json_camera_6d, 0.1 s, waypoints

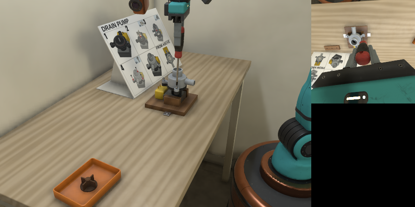R 74 -203 935, 1 88 48, -25 47 -85, 32. Camera 526, 0 -88 -48
{"arm": {"position": [0.074, -0.203, 0.935], "rotation": [0.968, 0.113, -0.224, -0.251, 0.466, -0.848], "gripper": 0.032}}

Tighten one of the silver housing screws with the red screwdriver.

{"arm": {"position": [0.074, -0.203, 0.935], "rotation": [0.924, -0.189, 0.332, 0.382, 0.435, -0.815], "gripper": 0.022}}
